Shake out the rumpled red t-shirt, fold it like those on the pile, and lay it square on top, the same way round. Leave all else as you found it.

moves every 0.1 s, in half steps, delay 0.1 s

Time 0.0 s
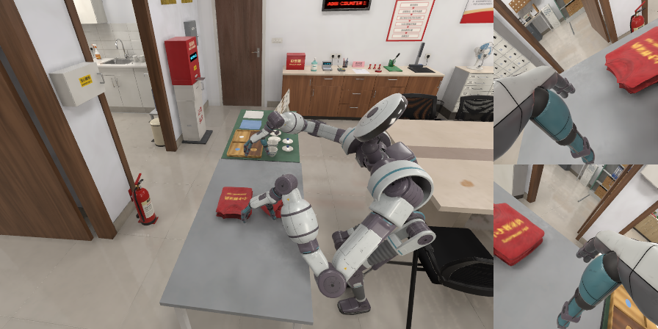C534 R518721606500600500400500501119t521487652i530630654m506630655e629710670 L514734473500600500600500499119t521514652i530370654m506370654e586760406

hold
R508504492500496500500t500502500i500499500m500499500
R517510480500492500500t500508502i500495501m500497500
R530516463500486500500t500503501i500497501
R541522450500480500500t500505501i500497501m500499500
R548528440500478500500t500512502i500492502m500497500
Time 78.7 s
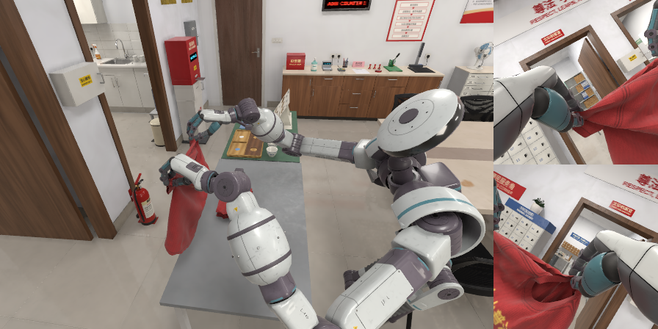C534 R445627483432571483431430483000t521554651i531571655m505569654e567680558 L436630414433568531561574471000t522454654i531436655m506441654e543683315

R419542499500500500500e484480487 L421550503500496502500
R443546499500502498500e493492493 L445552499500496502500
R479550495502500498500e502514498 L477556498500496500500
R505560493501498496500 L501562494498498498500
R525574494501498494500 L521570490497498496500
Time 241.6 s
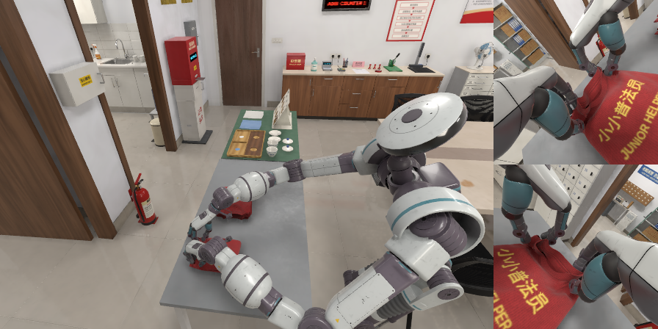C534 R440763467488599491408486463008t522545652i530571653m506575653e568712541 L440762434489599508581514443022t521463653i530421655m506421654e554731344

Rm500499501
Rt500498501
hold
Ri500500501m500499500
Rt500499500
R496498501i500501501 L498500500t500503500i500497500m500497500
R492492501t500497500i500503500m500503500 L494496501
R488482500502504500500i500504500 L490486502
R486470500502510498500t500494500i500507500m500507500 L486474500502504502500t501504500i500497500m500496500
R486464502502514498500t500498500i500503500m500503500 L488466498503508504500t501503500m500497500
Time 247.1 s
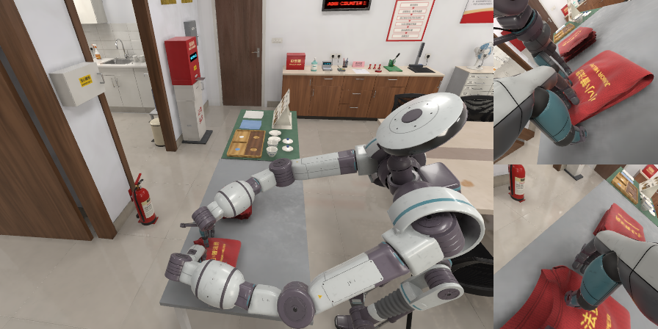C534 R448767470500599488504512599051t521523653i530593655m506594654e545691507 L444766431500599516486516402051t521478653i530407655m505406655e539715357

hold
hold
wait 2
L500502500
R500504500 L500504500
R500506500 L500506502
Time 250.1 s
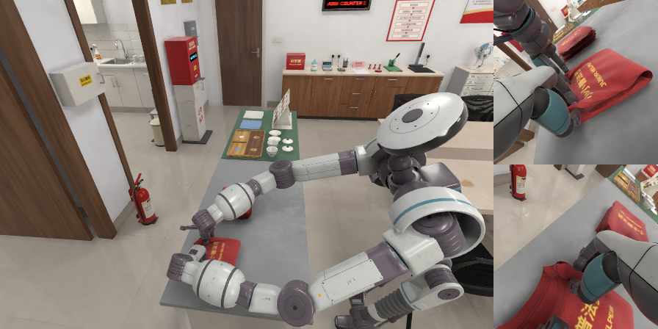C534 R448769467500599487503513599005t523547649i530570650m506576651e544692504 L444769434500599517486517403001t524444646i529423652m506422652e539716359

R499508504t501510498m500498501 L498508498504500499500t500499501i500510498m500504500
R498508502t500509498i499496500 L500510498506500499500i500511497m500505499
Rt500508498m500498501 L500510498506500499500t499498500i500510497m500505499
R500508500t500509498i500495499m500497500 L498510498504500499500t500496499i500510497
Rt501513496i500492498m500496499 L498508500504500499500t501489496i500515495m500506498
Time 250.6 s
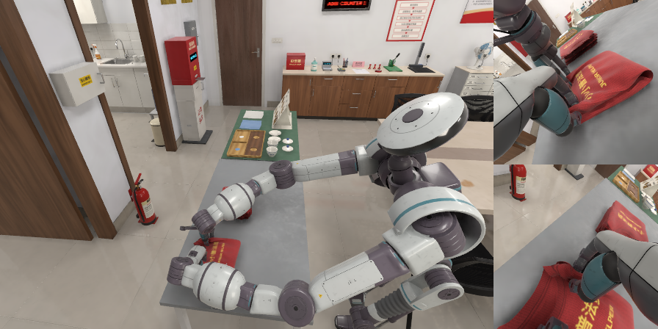C534 R448769467500599488503512599004t522547651i529571652m506574653e544692504 L444769434500597523486522404001t523447648i529425653m506425653e540717360

R498508500t501516495i500491497m500495499 L498508500504500497500t501485494i500516494m500507498
R498508500t502524490i499485494m500493497 L498510500504500497500t502483493i500518493m500508497
R498508498t502525490i499484494m501492497 L498508502504500499500
Rt503525489i500483493 L500508502504500499500t501483493i499520493
R500508498t503525489 L498508500506500499500t501482493m501508498
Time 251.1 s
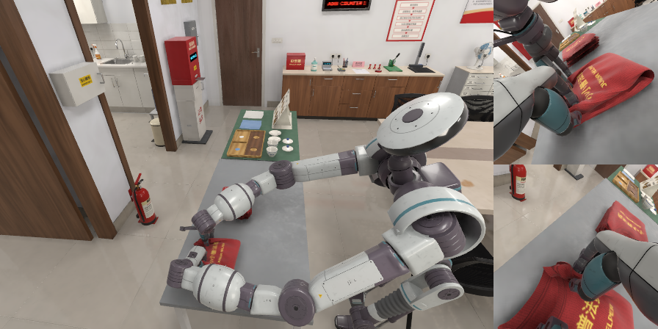C534 R448769467500599488504512599002t522548651i529571653m506571652e544691503 L444769435501596527486527405000t524446648i530425654m506427652e540717361

R500508498t503526489i500482493m500493497 L498510500506500499500
R500508498m500492497 L498508502504500499500t502481492i500521492
R498508498 Li500522492m500509497
Rt503527489i500481493 Lt502480491
Rm500492497 L500510502500500498500
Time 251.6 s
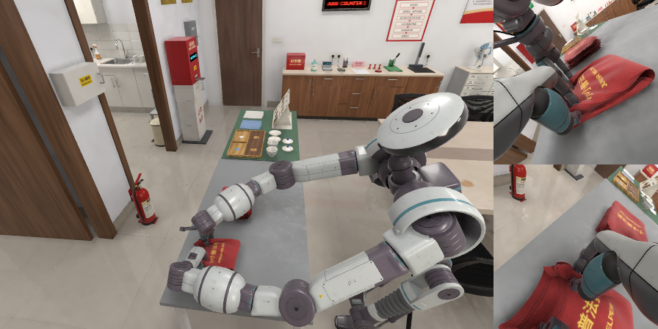C534 R448768466500599488504512599001t522548651i529571653m506570652e544691503 L444769435501595531486530406000t524446649i530425654m506429653e540718361

Rt503527488 Li499523491
Rt503528488i500480492m500491497 L498510500
Lt501479491m500509496
hold
Rm501491496
Rt503529487i499480491
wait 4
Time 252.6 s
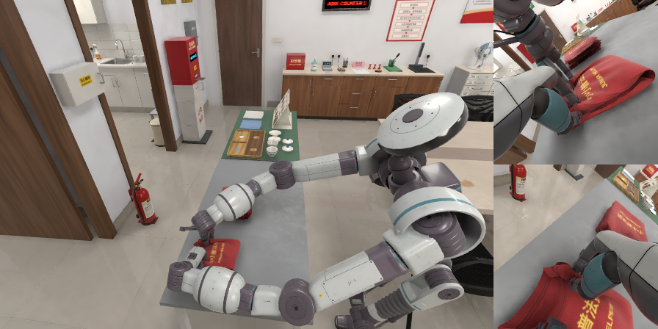C534 R448768466500599488503512599001t523548652i529570654m506569653e544691503 L444769435501595531486531406000t524446649i531425655m505429653e540718361

R500508498
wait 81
R500504500 L500504500
R500498500 L500500502498500500500
R500492500500500502500 L500492502498498502500
R500486500 L502484502
R502482500501500504500 L502478502498498502500t501478490
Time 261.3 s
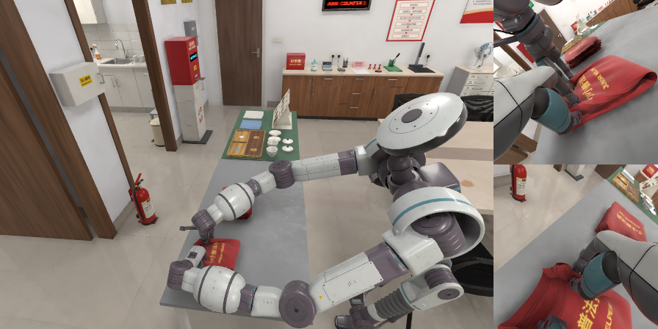C534 R448767466499599488503512599001t522548652i529570654m506569653e544691504 L444768435500595530486530406000t524446650i531425655m505430653e540719360

R502480500 L502478502499500504500
R502480502500500502500 L502478502
R500480500 L504480501500498502500
R500484500500502502500 L502482502
R500488500 L502490500
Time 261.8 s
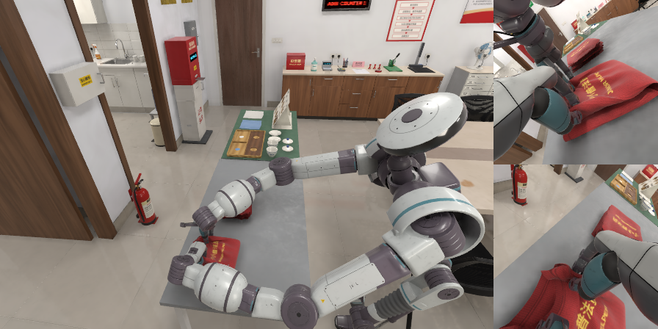C534 R448762466497599488503512599001t522548652i529570654m506569653e544689507 L445762436498596529487529405000t524445650i531425655m505430653e542719357

R500494500500500500500
hold
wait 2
L500500500
hold
R502498500 L502498500500500502500
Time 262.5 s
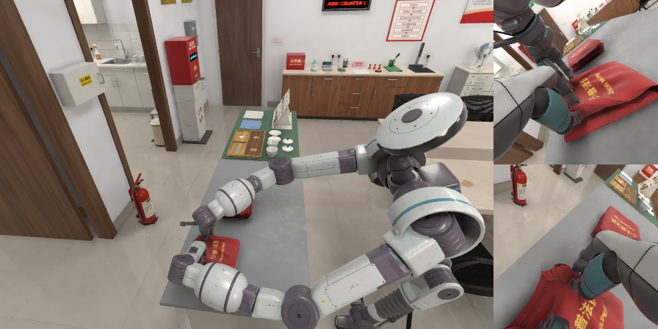C534 R448761466497599488503512599001t522548652i529570654m506569653e544688507 L445761436498595530487529405000t524445650i531425655m505430653e542719356

R506484499501500504500 L506484499501500504500
R512464500501502508500 L513466496501498508500
R522438498500502514500e505464554 L523440494504496512500
R534420496499502518500e507452566 L533424492506496513500
R538412498501502520500e511444567 L537414494509496515500
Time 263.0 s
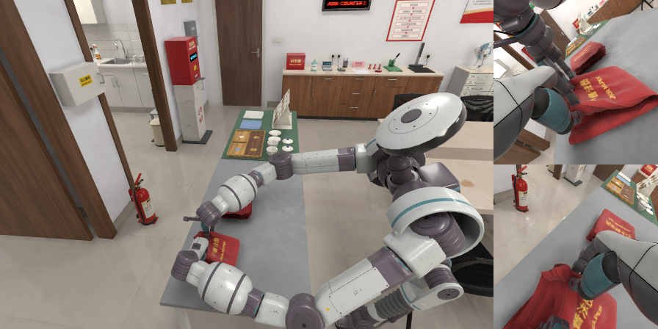C534 R451752466489599489503512599001t522548652i529570654m506569653e545685514 L448752435491595531487529405000t524445650i531425655m505430653e545722350

R540412497501502520500e508424560 L538412496509496517500
R542418495499502518500e507410554 L539418493509494515500
R543418493499504518500e510404547 L539418493509494515500
R545418492501504518500e510404537 L541418493509494515500
R547416492501502520500e511408531 L546418494509494515500
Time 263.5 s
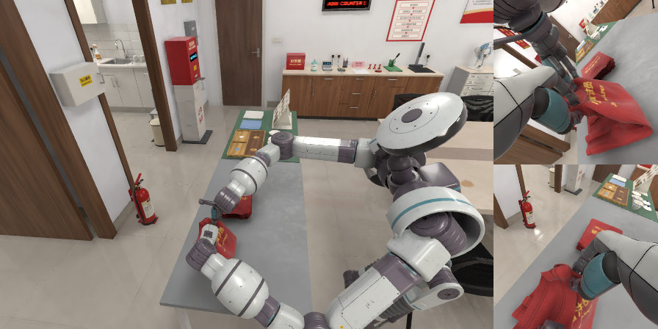C534 R461729465469594490504512599001t522548652i529570654m506569653e547665530 L457729434475590536487533407000t524445650i531425655m505430653e552724336

R546418494501500520500e515410528 L548420494509494515500i498524490
R540416497499500518500e519412527 L546418496509492515500
R533410503498494514500e526424532 L545414501510486512500e518494461
R528406510500486512500 L545408505510480509500
R521410515500480510500 L544410511509478507500
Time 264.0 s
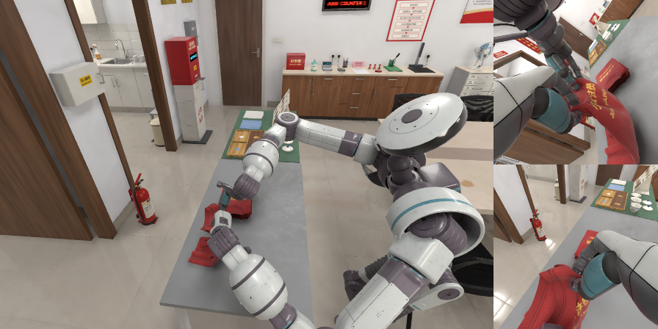C534 R471707464453588489499512599001t522548652i529570654m506569653e551643538 L469707433460583538492538408000t524445649i531425655m505430653e558724325

R515424518500480510500 L543426517507476507500
R507446519499478506500 L538450520505476503500
R501466520499474504500 L532468521504474501500
R495480521500472500500 L528480524504474499500
R494482523500472500500i500480492 L527482528504474497500
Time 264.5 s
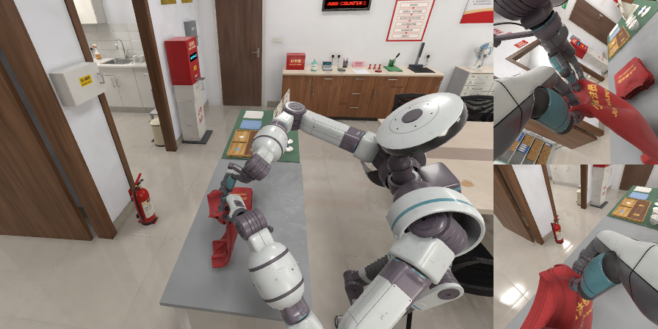C534 R473691469451584478478512597001t523548652i529570654m506568653e560634550 L478692438449580532511542410000t523445649i531425655m505430653e559723322

R494482523500472500500e536506547 L525484530504474497500
R494486525498472500500e539516550 L524486533504474497500
R492490526498472500500 L524488535504474497500
R490490526498472502500t502530487i499480492 L520488535502474498500
R492496524500470500500 L520496535502474498500
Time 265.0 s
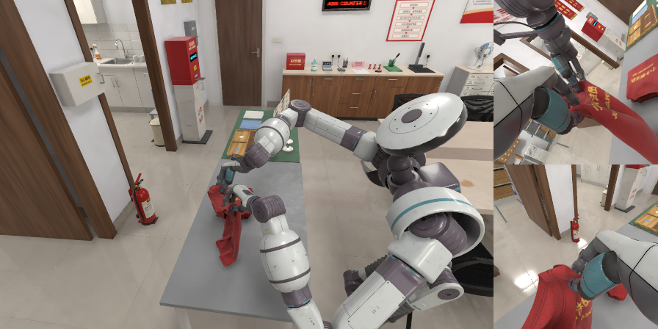C534 R471687474458585467454512588001t524548652i530570654m506568653e569636562 L484688446445581522533545417000t523445649i531425655m505430653e557727330

R491496522500470500500m501492497 L518496536504474497500
R491498522500472500500i500479491 L520498537504474497500
R491500522500472500500 L518500537504474497500
R489500522500472500500i499479491m500492496 L517500540504476497500
R489500522500472500500t501531486 L515500540506476497500
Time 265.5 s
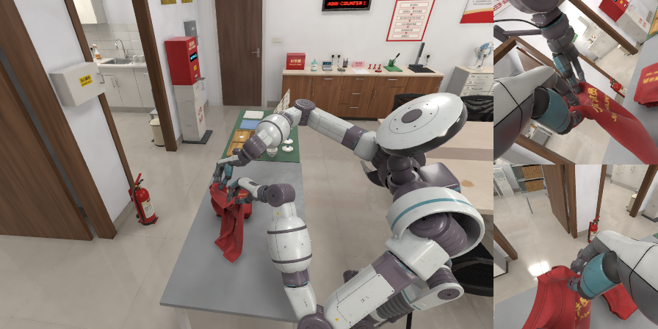C534 R470687479468585458433511574000t525547652i533569654m507568653e577638571 L489687454444582512552547428000t523445649i531426655m505430653e554732346

R489500522500472500500 L515500542506474497500
R489500522500472500500 L515500542506474497500
R488500522500472502500e521504517 L513500544504476497500
R489500522502472502500 L512500547504476497500
R489500522502472500500 L510500547504476497500e485486565
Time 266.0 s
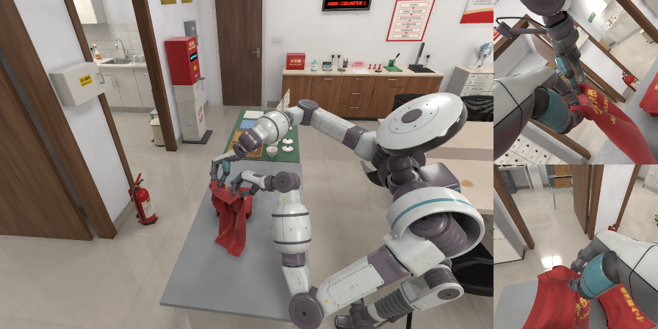C534 R467687484480586453417511555000t525547652i532569654m506567653e583640576 L492687465444583505568548444000t522445649i531426655m505430653e551735365

R489500522500472500500 L508500547506476497500e474472549
R489500522500472500500 L506500546506476497500e478472550
R489502520502472500500 L506502546506476499500i498523491e490486564
R489500520502472502500 L506502550506476499500e500494573
R491504522502472502500 L505506552506476499500e502496575
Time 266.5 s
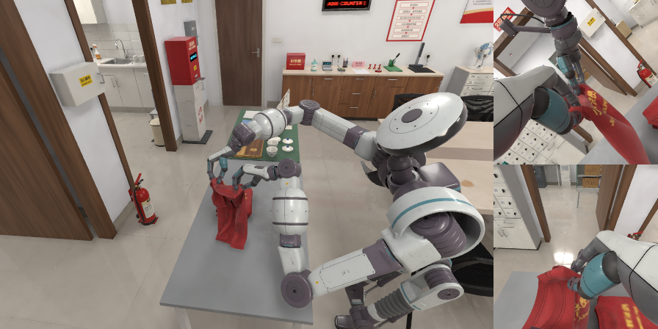C534 R465687490493587451406510532000t525548652i532569654m506567653e586642578 L493687477446584497579550463000t522446650i530426655m505430653e547730380

R492502524502472502500 L505504552508476499500m501508496e504492572
R491504522502472500500 L504506550506478499500
R493502517502478500500 L501502542506482499500
R496504513502484500500 L501504532504486499500
R497502507500490502500 L501502516
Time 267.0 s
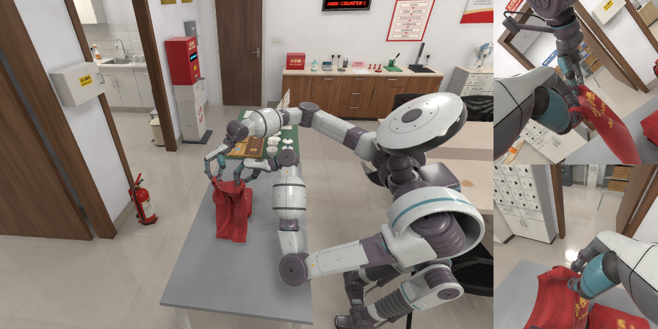C534 R463688495503588453401509510000t525548652i532569654m506567653e586645579 L494689489448585492585550482000t521446650i530427655m506430653e548729399

L501500506500496502500m501509496
hold
L502500500
hold
Lt504477490
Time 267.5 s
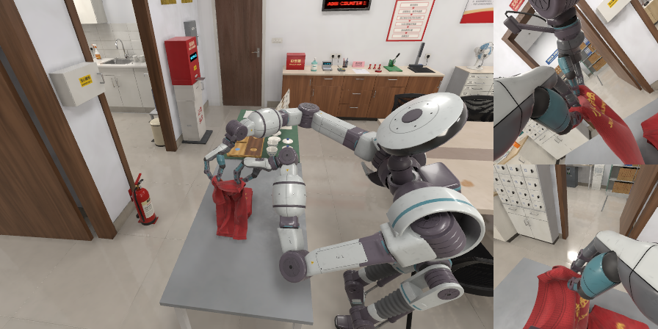C534 R463688495504588453401508507000t525548652i532569654m506567653e586646579 L494689490448585491585551485000t521446650i530427655m506430653e549728402

hold
hold
Li499524490
hold
hold
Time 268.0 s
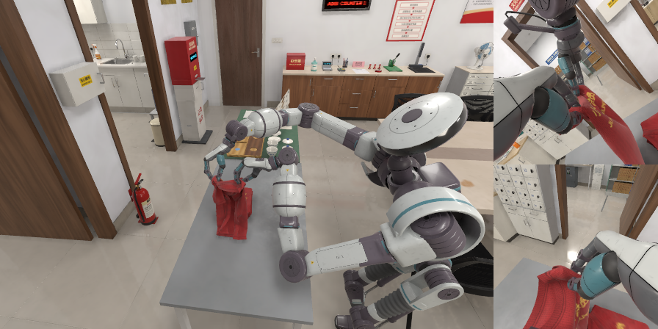C534 R463688495504588453401508507000t525548652i532569654m506567653e586646579 L494689490448585491585551485000t521446650i529427655m506430653e549728402

hold
hold
hold
hold
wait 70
B500498500
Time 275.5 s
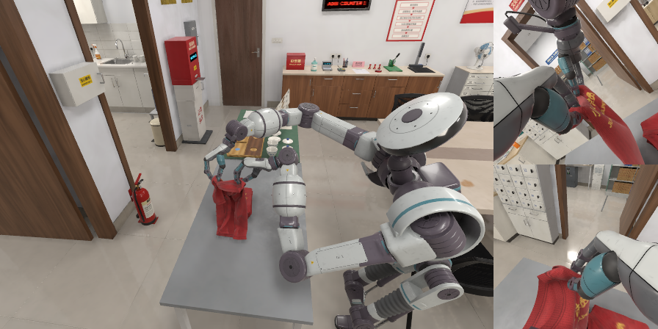C534 R463688495504588453401508507000t525548652i532569654m506567653e586646579 L494689490448585491585551485000t521446650i528427655m506430653e549728402

B500494500
B501488500
B501482500
B501477500
B501473500
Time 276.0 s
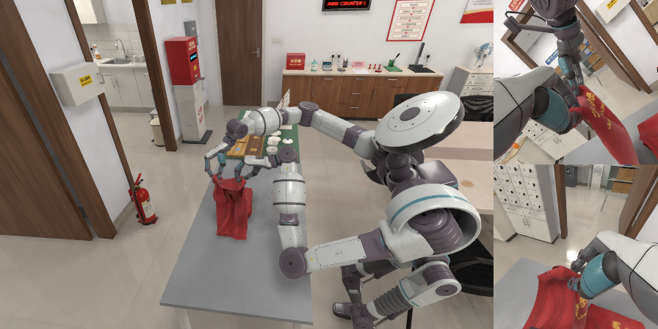C534 R463688500504588453401508507000t525548652i532569654m506567653e586646583 L495689495448585491585551485000t521446650i528427655m506430653e549728406

B502470500
B502467501
B502464501
B502462500
B503462500
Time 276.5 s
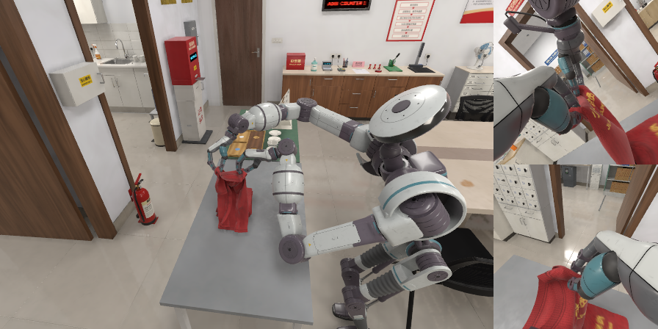C534 R465688517504588453401508507000t525548652i532569654m506567653e588646599 L496689512448585491585551485000t521446650i528427655m506430653e551728422

B503462500
B502463500
R500500498 B501465500
B502468500
B502471500
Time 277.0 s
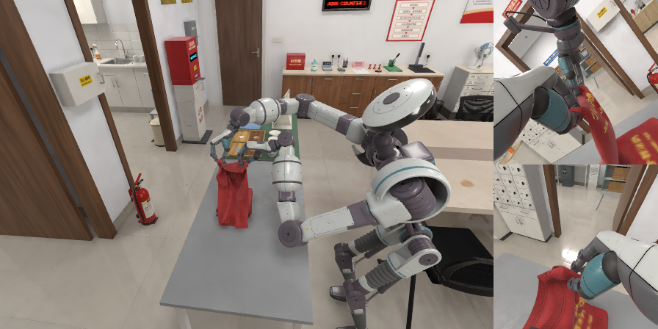C534 R467688537504588453401508507000t525548652i532569654m506567653e589646619 L498689532448585491585550485000t521446650i528427655m506430653e552728441

B502475500
B501480501
B501485501
B500490500
hold
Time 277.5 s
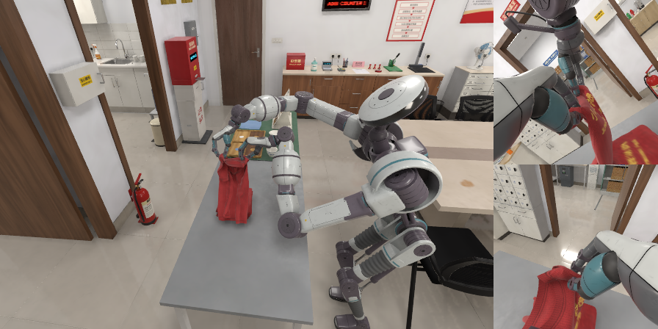C534 R467688548504588452401508507000t525548652i532569654m506567653e590646631 L499689542448585491585551485000t521446650i528427655m506430653e553728453

hold
hold
hold
hold
hold
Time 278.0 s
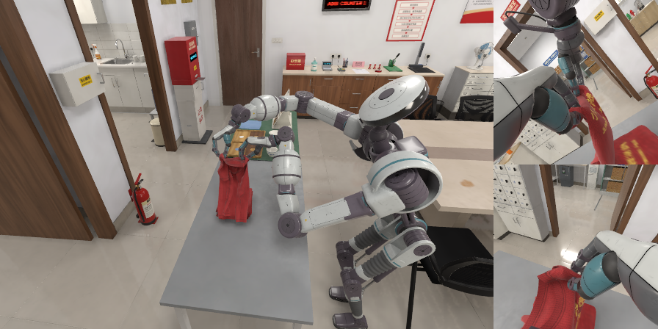C534 R468688548504588453401508507000t525548652i532569654m506567653e590646632 L499689542448585491585551485000t521446650i528427655m506430653e553728454

hold
hold
hold
hold
hold
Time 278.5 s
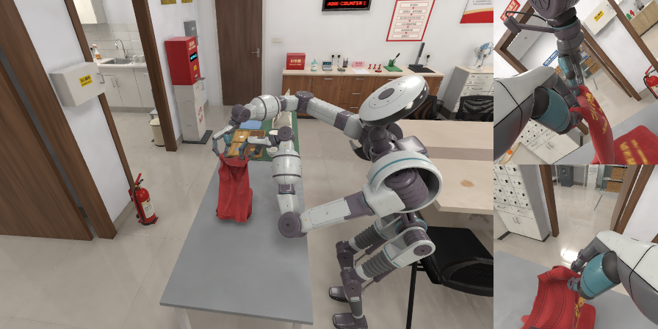C534 R468688548504588453401508507000t525548652i532569654m506567653e591646632 L499689543448585491585551485000t521446650i528427655m506430653e553728454

hold
hold
hold
hold
hold
hold
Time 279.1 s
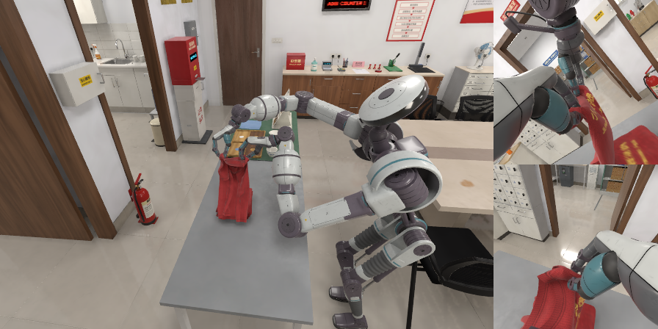C534 R468688548504588453401508507000t525548652i532569654m506567653e590646632 L499689543448585491585551485000t521446650i528427655m506430653e553728454

hold
hold
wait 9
R498498502 L498498502
R497496505 L497498505
R493492509500498500500 L495496507500498500500e490488504
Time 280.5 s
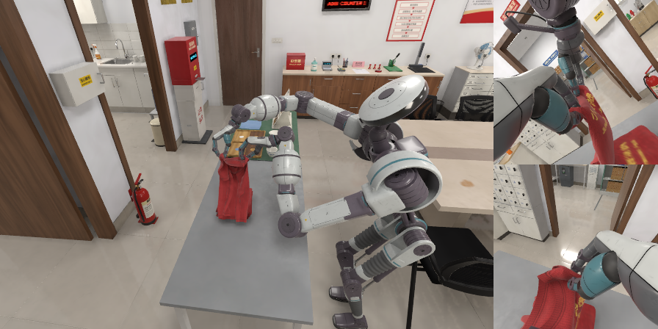C534 R467688548504588453401508507000t525548652i532569654m506567653e590646632 L499689543448585491585551485000t521446650i528427655m506430653e553728455

R492490513 L495494509e484478501
R490488514500498500500 L494494511500498500500e482474501
R490488514500498500500 L494494511502496500500e484476501
R490490514500498500500 L494496511e489482506
R490488514500498500500 L496494511e493486509
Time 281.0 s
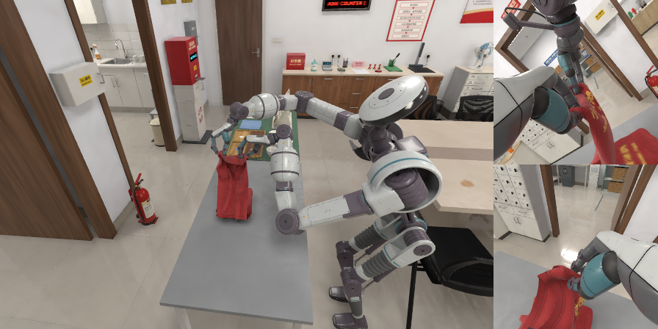C534 R465686551505588453401509505000t525548652i532569654m506567653e590646631 L497688545448585490585550487000t521446650i528427655m506430653e550724455

R493490509 L497496509500498498500e493486505
R495494507500498500500 L497496505e488482500
R497498505 L498496502e491488497
hold
hold
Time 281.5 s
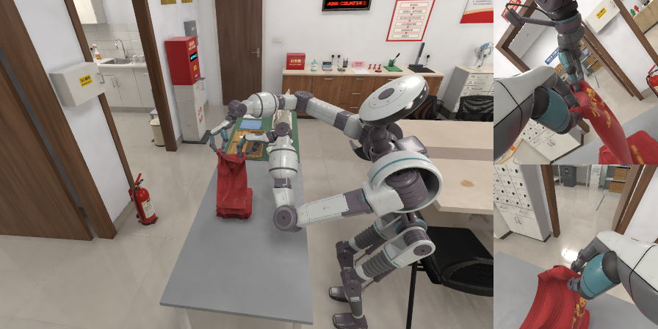C534 R464684554506588453400509504000t525548652i532569654m506567653e589646631 L496687547449585489586550488000t521446650i528427655m506430653e548720456

hold
hold
hold
hold
hold
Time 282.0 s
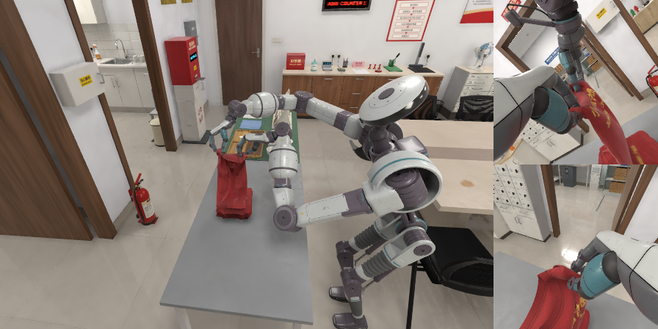C534 R464684554506588453400509504000t525548652i532569654m506567653e589646631 L496686547449585490586550488000t521446650i528427655m506430653e548720456

hold
hold
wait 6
L500502502
R503508506502500500500 L503508508
R506520513 L505518515
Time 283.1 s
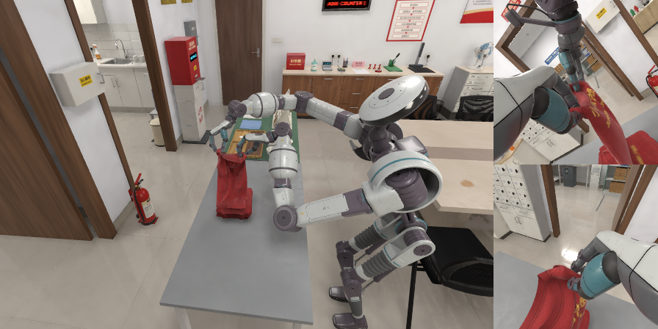C534 R464684554506588453400509504000t525548652i532569654m506567653e589646631 L496687547449585490586550488000t521446650i528427655m506430653e548720456

R509534521504498499500 L508530523500500498500e498496500
R512544526506498499500 L511540529e489486496
R512550526506500499500 L511544529500500498500e493494497
R512554524506500499500 L512548526501502496500e498500498
R511552520508498499500 L512548524503502493500e497496494
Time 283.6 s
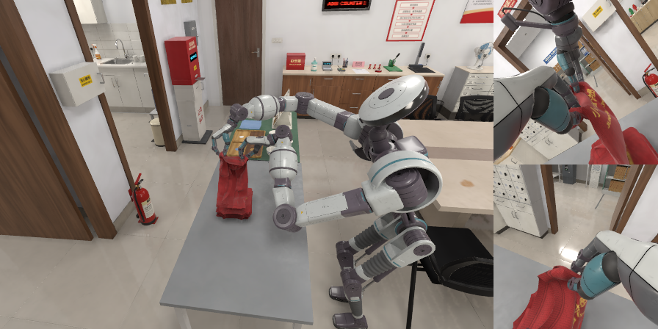C534 R466693559507590456400509504000t525548652i532569654m506567653e592649633 L498695553450586489586549488000t521446650i528427655m506430653e547719456

R513552516512498498500 L509548521503502493500e503504493
R509546503512498496500 L505542507505502493500e509518490
R502538488512500498500 L503536491505502493500
R496530464512500498500 L494528466503502493500
R493526444512498500500 L492524449503502493500
